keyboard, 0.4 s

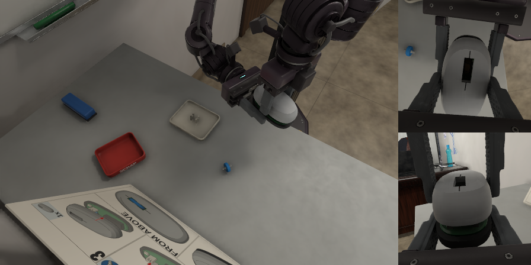R 163 465 348, 58 0 -81, -81 0 -58, 57. L 164 427 346, 0 100 -1, 80 1 60, 57. Camera 595, -1 85 53, 100 1 0

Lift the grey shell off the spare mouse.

R> x10 L> r2 x10
